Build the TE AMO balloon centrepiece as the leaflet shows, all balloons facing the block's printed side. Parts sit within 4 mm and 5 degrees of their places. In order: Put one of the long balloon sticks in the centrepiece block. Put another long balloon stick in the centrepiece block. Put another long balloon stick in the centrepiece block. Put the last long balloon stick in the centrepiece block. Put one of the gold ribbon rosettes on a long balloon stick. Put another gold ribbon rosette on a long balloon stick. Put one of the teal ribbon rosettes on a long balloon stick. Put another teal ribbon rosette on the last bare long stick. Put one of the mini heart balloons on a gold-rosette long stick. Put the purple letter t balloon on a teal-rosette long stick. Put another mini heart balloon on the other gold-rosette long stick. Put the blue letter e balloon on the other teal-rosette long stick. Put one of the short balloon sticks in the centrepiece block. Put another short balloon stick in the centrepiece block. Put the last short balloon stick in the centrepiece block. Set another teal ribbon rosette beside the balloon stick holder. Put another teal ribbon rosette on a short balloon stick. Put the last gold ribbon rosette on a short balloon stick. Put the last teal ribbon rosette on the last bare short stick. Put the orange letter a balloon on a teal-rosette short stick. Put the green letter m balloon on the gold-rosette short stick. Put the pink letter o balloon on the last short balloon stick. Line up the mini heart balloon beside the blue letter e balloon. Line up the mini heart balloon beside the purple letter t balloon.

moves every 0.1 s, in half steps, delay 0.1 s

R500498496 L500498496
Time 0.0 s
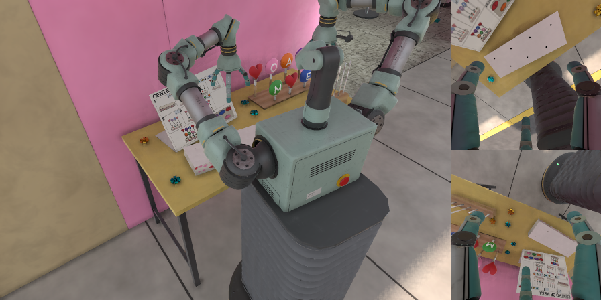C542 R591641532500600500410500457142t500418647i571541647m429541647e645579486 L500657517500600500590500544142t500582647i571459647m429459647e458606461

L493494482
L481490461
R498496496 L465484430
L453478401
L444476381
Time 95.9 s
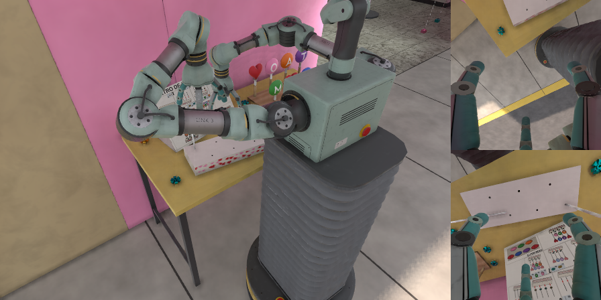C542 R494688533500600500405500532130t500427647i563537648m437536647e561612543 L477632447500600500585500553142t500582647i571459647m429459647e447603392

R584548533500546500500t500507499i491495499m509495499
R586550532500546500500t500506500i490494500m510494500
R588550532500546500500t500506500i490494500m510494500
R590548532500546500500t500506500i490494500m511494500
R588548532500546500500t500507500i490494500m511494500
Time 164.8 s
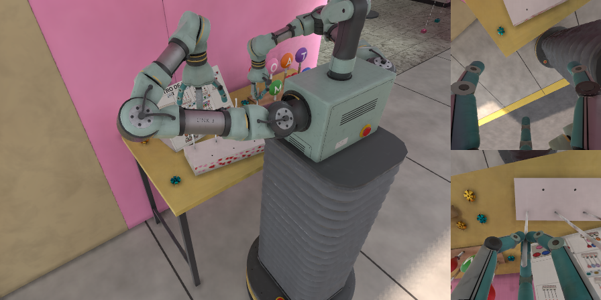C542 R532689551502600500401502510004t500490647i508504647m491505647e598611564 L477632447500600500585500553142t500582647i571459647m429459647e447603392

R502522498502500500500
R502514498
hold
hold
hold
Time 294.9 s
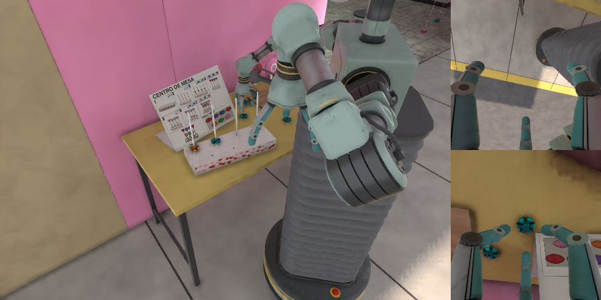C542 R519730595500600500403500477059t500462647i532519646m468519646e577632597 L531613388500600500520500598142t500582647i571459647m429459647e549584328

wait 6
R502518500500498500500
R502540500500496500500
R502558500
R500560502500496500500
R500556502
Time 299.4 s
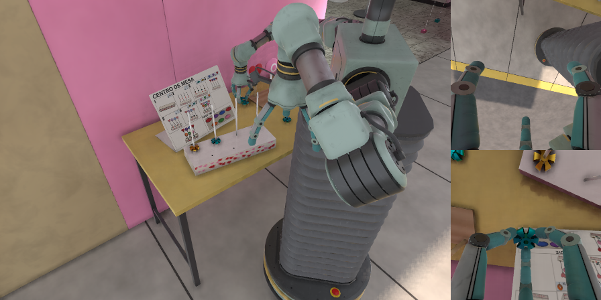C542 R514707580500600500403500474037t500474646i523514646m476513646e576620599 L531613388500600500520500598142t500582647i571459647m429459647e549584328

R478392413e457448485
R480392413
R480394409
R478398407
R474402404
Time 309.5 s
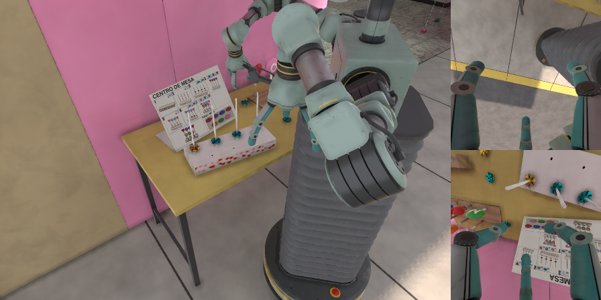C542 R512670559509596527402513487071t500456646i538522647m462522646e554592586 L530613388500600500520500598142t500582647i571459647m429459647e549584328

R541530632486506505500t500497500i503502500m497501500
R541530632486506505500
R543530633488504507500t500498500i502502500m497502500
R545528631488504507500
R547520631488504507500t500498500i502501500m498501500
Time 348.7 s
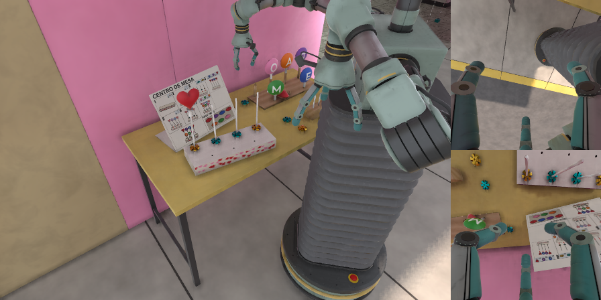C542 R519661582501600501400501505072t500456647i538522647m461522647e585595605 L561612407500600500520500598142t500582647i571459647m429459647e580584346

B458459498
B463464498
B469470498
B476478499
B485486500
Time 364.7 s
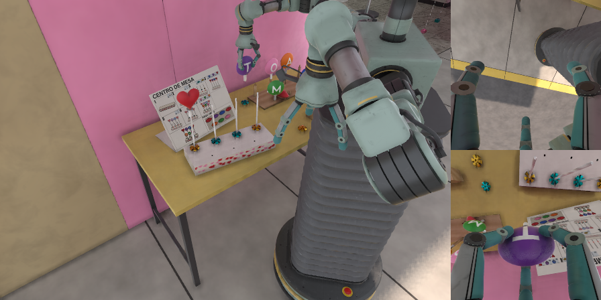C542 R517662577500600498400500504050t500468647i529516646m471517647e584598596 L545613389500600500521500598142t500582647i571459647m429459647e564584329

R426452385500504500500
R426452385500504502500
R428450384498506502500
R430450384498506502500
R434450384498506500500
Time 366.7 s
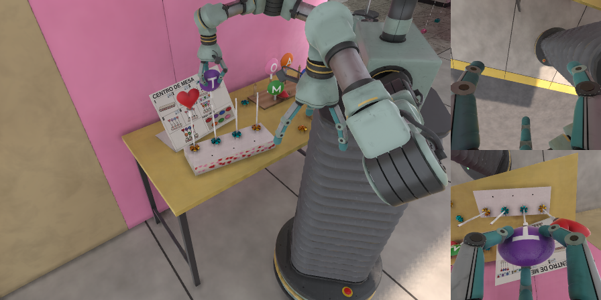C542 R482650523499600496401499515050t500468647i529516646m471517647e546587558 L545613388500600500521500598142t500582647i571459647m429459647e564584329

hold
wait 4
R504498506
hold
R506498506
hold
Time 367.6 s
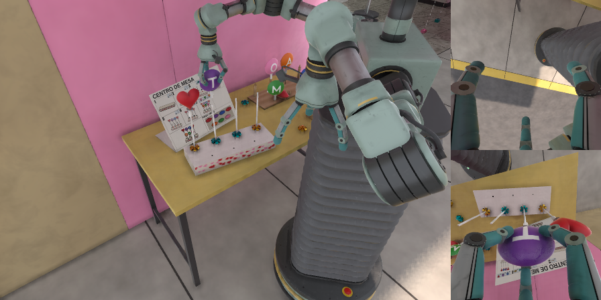C542 R482650524499600496401499515050t500468647i529516646m471517647e546587558 L545613389500600500521500598142t500582647i571459647m429459647e564584329

hold
hold
R505480514
R504468524500500498500
R504482524
R503508516
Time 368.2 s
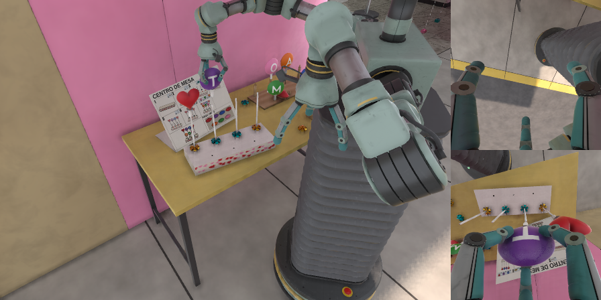C542 R482648525499600497401500515050t500468647i529516646m471517647e547586559 L545613388500600500521500598142t500582647i571459647m429459647e564584329

R503520508
R502514504
hold
hold
hold
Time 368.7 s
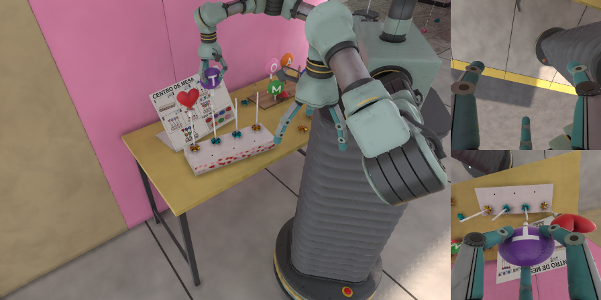C542 R482649527500600496401500515050t500468647i529516646m471517647e547588559 L545613389500600500521500598142t500582647i571459647m429459647e564584329

hold
Ri496500499m505498499
hold
hold
R498516502
R494534502
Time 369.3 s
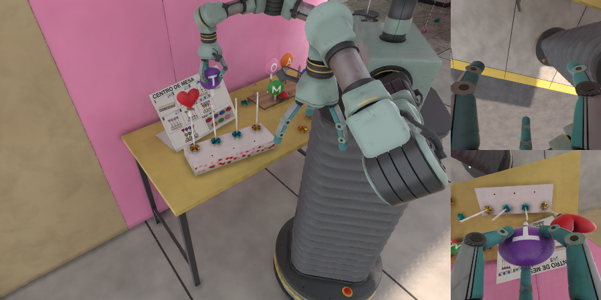C542 R482650527500600496401500515050t500468646i529517646m471517647e546588559 L545613389500600500521500598142t500582647i571459647m429459647e564584329

R492548503
R494550502
R496544500498502502500
R500536500
R504528502
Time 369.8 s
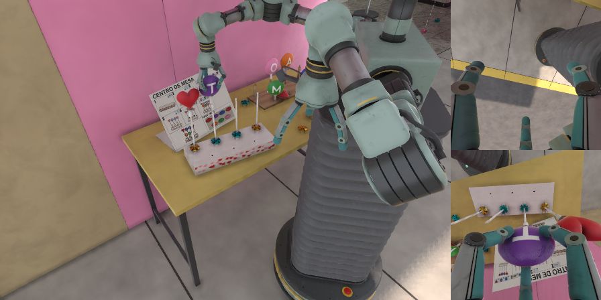C542 R480659527500600496401500516050t500468646i529517646m471517647e545593559 L545613389500600500521500598142t500582647i571459647m429459647e564584329

R504522502
R504514502
R504508502
hold
hold
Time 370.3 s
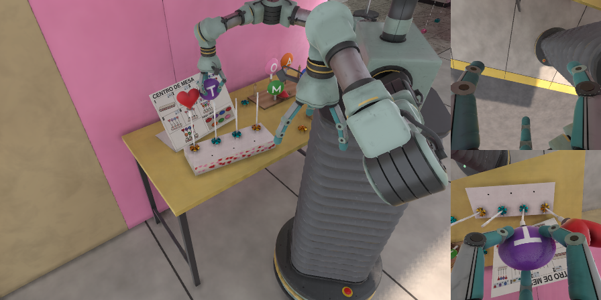C542 R480663527499600496401500516050t500468646i529517646m470517647e545596560 L545613389500600500521500598142t500582647i571459647m429459647e564584329

hold
hold
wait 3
R502508502
R502516502
R506522502
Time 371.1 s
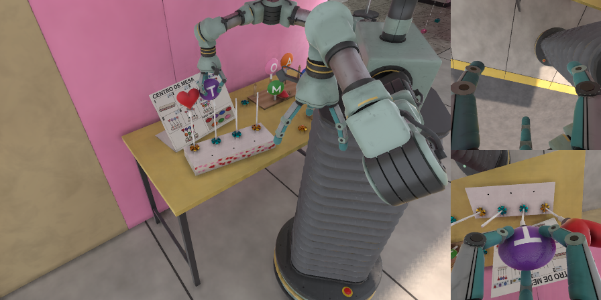C542 R480663527499600496401500516050t500468646i529517646m470517647e545597560 L545613389500600500521500598142t500582647i571459647m429459647e564584329

R510520501
R516516499
R522508495502500502500
R524504492
R524500492502500504500i497500500
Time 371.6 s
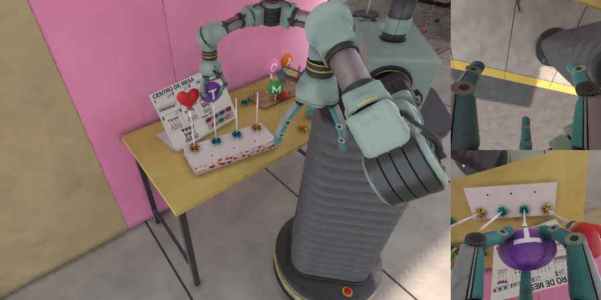C542 R482667527499600496401499516050t500469646i528517646m470517647e545598561 L545613389500600500521500598142t500582647i571459647m429459647e564584329

R518498497
R512498499
hold
hold
hold
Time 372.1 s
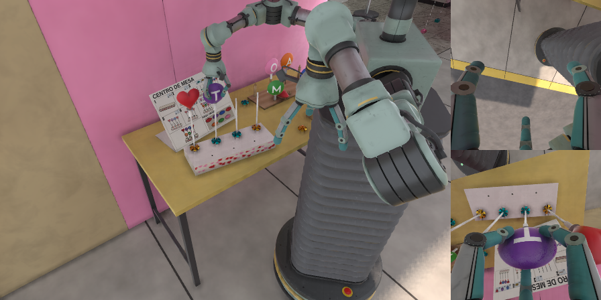C542 R484667526497600497401498516050t500469646i529517646m471517647e547597563 L545613389500600500521500598142t500582647i571459647m429459647e564584329

hold
Rm506497499
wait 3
R500498504498498498500t500501500m505498499
R496498504t500500499i498500499m504498499
R494500506496498498500
R492500507496498498500m503498499
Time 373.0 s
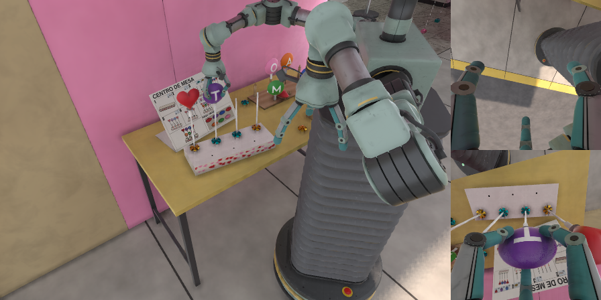C542 R484667526498600496401499515051t500468646i529517646m471517647e546598563 L545613389500600500521500598142t500582647i571459647m429459647e564584329

R492500507496498498500t500500501i498500500
R494498506496498498500i499500500
R496498506m503499499
hold
hold
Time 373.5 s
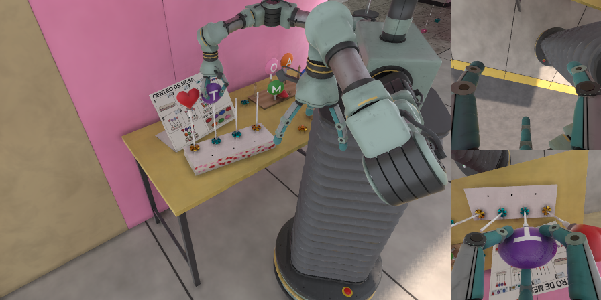C542 R482667527499600494401500514051t500467647i530517646m471517647e546599562 L545613389500600500521500598142t500582647i571459647m429459647e564584329

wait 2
Ri499500500m502499500
Rm501500500
Rt500499500i501500500m499500500
Rt500498500i501501500m499501500
Rt500499500m500500499
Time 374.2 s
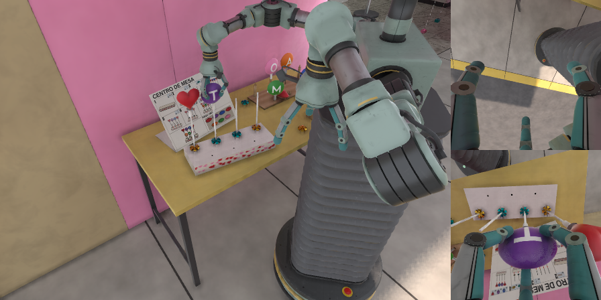C542 R482667527499600494401500514052t500467647i530517646m470518647e546599562 L545613389500600500521500598142t500582647i571459647m429459647e564584329

Rt500498500i501501500m499501500
Ri502501500m498501500
Rt500498500i501501500m499501500
Ri499500500
Ri499500500
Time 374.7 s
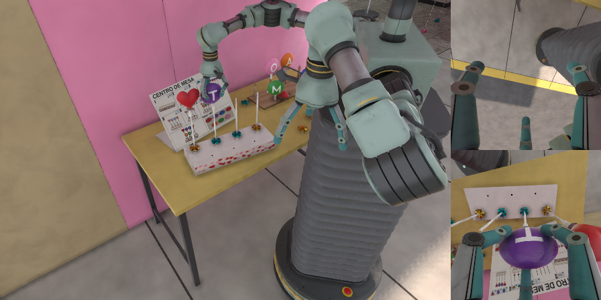C542 R482667527499600494401500514056t500464647i531518646m469518646e546599562 L545613389500600500521500598142t500582647i571459647m429459647e564584329

hold
Rm500499500
hold
hold
Rt500492500i507504500m493504500
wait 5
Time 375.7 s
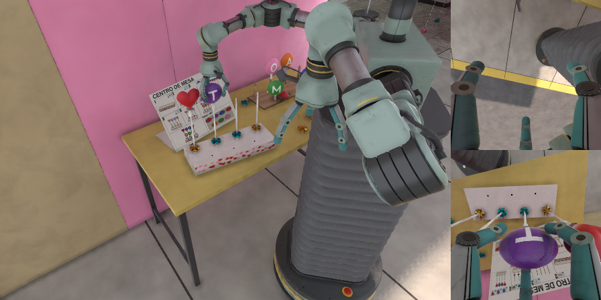C542 R482667527499600494401500514072t500456647i538522646m462522646e546599562 L545613389500600500521500598142t500582647i571459647m429459647e564584329

R504488502
R504470500
R504448500
R502428500
R502422500
R502422502
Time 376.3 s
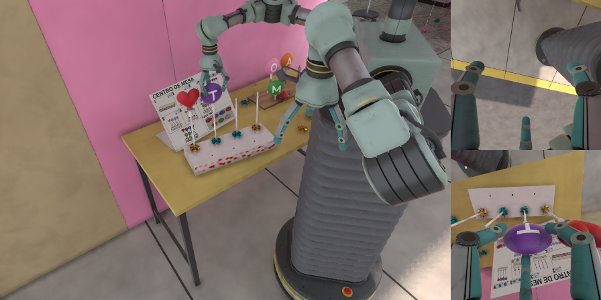C542 R482659527499600494401500514072t500456647i538522646m462522646e546595562 L545613389500600500521500598142t500582647i571459647m429459647e564584329

R504438504
R504460504
hold
hold
hold
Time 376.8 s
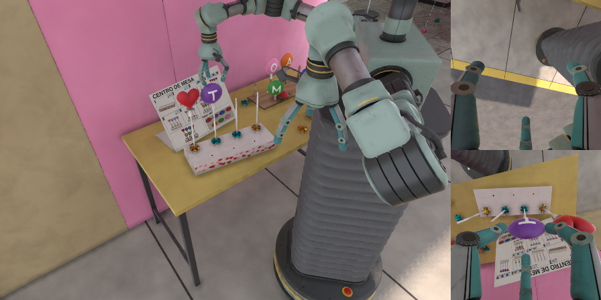C542 R482650527499600494401500514072t500456647i538522646m462522646e547589561 L545613389500600500521500598142t500582647i571459647m429459647e564584329

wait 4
R500520500506498498500t500496500i503502500m497502500
R498544496512498495500
R498562496512498493500
R500564498
R500562502504500498500i501500500
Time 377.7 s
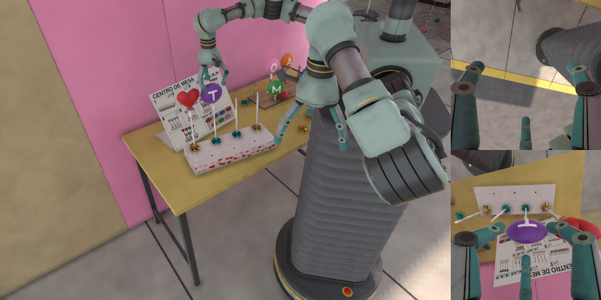C542 R481657526502600499401502513078t500453647i540524646m459523646e544593557 L545613389500600500521500598142t500582647i571459647m429459647e564584329

R502556504
R504540504
hold
hold
R502500502t500504499i496498500m504498500
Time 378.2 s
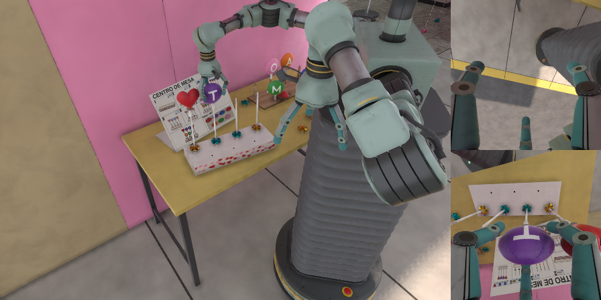C542 R481666527503600500401503513078t500452647i541524646m459523646e543598557 L545613389500600500521500598142t500582647i571459647m429459647e564584329

Rt500505499
Rt500505500i496498500m504498500
Rt500505500i496498500m504498500
Rt500504500i496498500m504498500
Rt500505500i496497500m504497500
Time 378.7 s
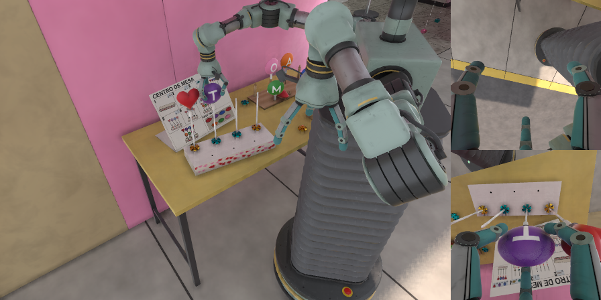C542 R481666527503600500401503513069t500458646i537521646m463521646e543598557 L545613388500600500521500598142t500582647i571459647m429459647e564584329

Rt500505500i496497500m504497500
Rt500504500i496497500m504497500
Rt500504500i496498500m504498500
Rt500504500i496498500m504498500
Rt500504500i496498500m504498500
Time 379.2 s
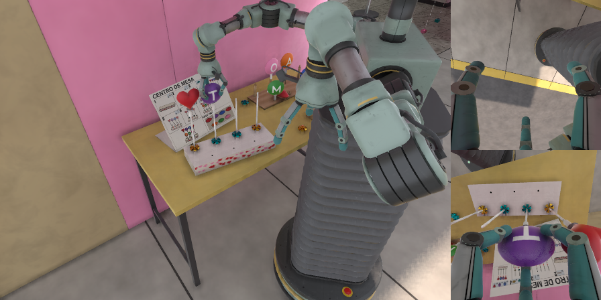C542 R481666527503600500401503513055t500465646i531518647m469518647e543598557 L545613389500600500521500598142t500582647i571459647m429459647e564584329

Rt500504500i496498500m501499500
Rt500501499i498499499m502499499
Rt500502499i496498498m505497498
Ri497499499
Rm505497499
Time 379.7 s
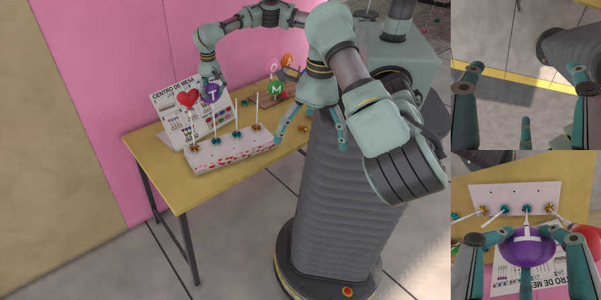C542 R481666527503600500401503513050t500467646i529516646m470517646e543598557 L545613389500600500521500598142t500582647i571459647m429459647e564584329

hold
hold
hold
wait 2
R510498499500498502500
R516500497500498506500e507490510
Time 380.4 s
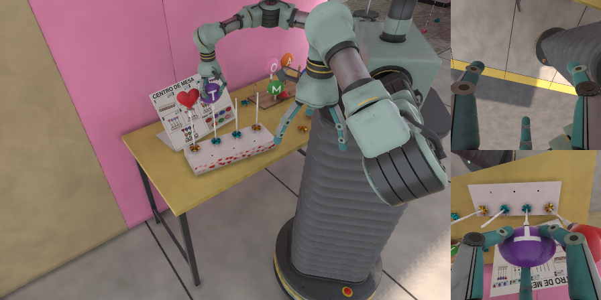C542 R481666527503600500401503513050t500468646i529516646m471517646e543598557 L545613389500600500521500598142t500582647i571459647m429459647e564584329

R520500497501498508500e511492517
R522502497501498508500e511492517
R524502496501498508500e511498519
R522502497501498508500
R516502499
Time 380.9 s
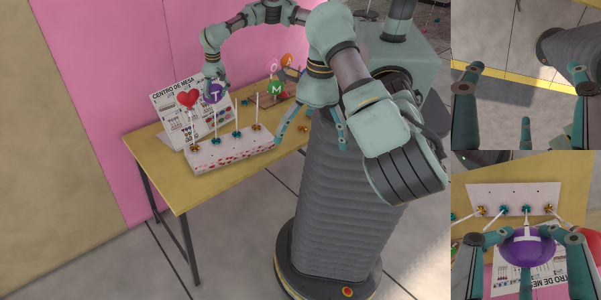C542 R484667526497600501401497512050t500468646i529516646m471517646e546596561 L545613389500600500521500598142t500582647i571459647m429459647e564584329

Ri496500499
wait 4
Ri497500500
hold
hold
R500498502498500498500t500501500i498500500m504498499
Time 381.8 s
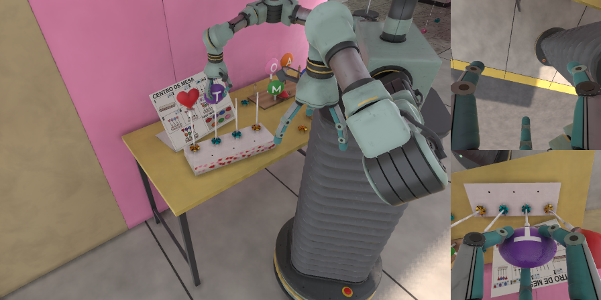C542 R486667525496600501401496511050t500468646i528516646m470516646e547596563 L545613389500600500521500598142t500582647i571459647m429459647e564584329

R498498504498500496500m503499499
R496500504t500500501
R496500504498500496500i499501500m502499500
R496500506498500496500
R496498506498498494500
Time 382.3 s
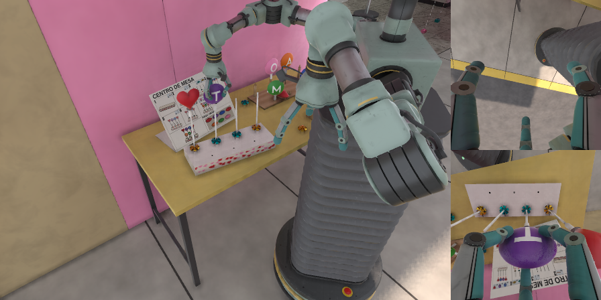C542 R485667526498600500401498511050t500467647i529516647m470517646e546596562 L545613389500600500521500598142t500582647i571459647m429459647e564584329

R496498506t500500499i499499499
R494498506498500496500
R496498504496500496500
R496498504496500496500i499500500
R496498504498500496500
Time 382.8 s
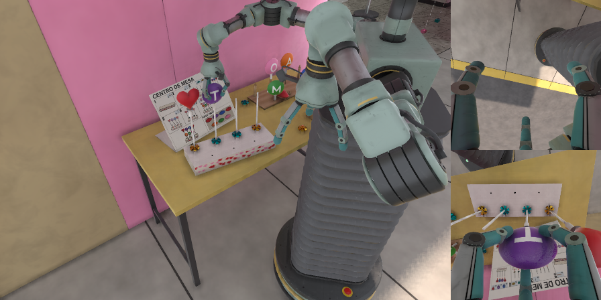C542 R483667526501600498401501511051t500467646i529516646m470517647e545598560 L545613389500600500521500598142t500582647i571459647m429459647e564584329

R496498504498500496500
Rm502500500
hold
hold
hold
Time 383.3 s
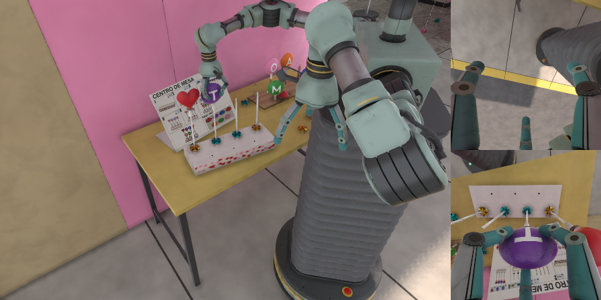C542 R482667527503600496401504511051t500467646i529516646m470517647e544598559 L545613389500600500521500598142t500582647i571459647m429459647e564584329

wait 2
Ri499500500m501500499
Rt500498500i500501500m500500499
Ri501501501m499501500
Rt500496500i503502500m498502500
Ri503502500
Ri502502500
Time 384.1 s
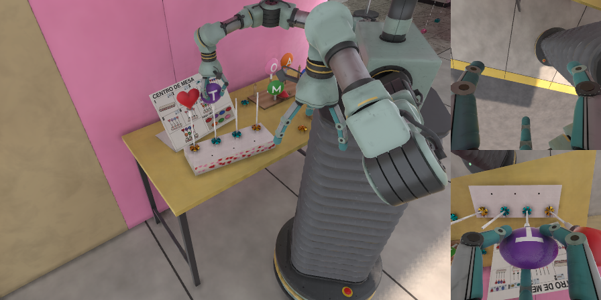C542 R482667527503600496401504511056t500464646i531517647m469518646e544598559 L545613389500600500521500598142t500582647i571459647m429459647e564584329

Ri500501500m499500500
hold
hold
Rt500493500i506503500m493504500
hold
Ri506503500
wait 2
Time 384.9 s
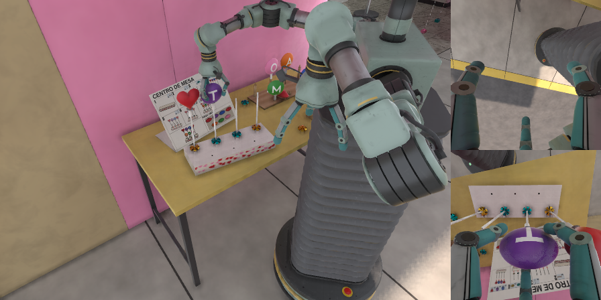C542 R482667527503600496401504511071t500457646i537521647m462522646e544598559 L545613389500600500521500598142t500582647i571459647m429459647e564584329

hold
R504488502
R504470502
R504446504
R504426502
R504418504
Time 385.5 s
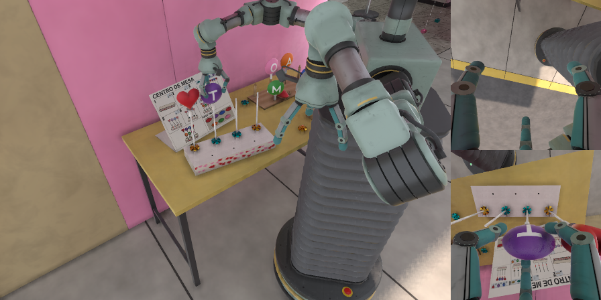C542 R482662527503600496401504511072t500456646i538522647m461522646e544596559 L545613389500600500521500598142t500582647i571459647m429459647e564584329

R502422504
R502438504500500498500
R504462502
hold
R504494502
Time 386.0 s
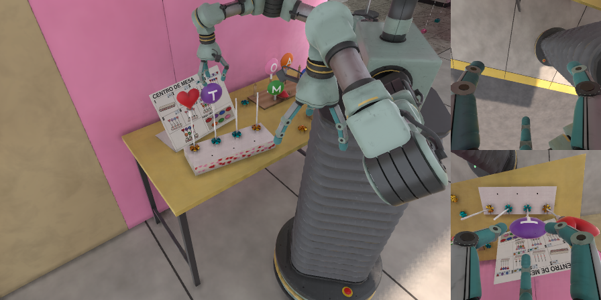C542 R482650527504600496401504511072t500456646i538522647m461522646e545588558 L545613388500600500521500598142t500582647i571459647m429459647e564584329

hold
hold
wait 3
R498522498504502502500t500496500i503502500m497502500
R494544496506504504500
R494562496506504504500
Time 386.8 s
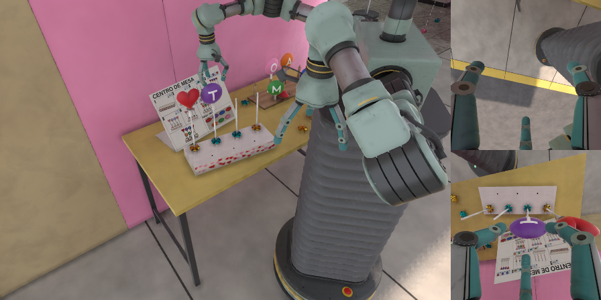C542 R482651527504600497401504511076t500454646i540523647m460523646e545589557 L545613389500600500521500598142t500582647i571459647m429459647e564584329

R496564498504502504500
R500562500
R504558500
R504540502
R504520502
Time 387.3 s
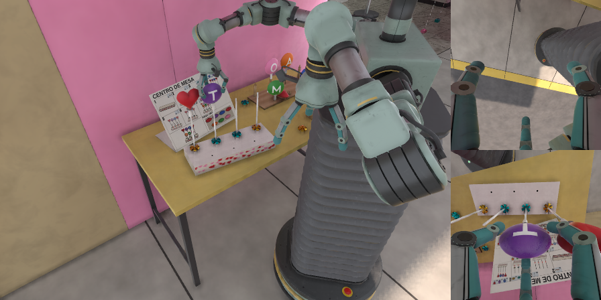C542 R481664526502600500401502513079t500452646i541524647m459524646e543596557 L545613389500600500521500598142t500582647i571459647m429459647e564584329

hold
Rt500504500i496498500m504498500
Rt500505500
Ri496497500m504497500
Rt500504500i496497500m504497500
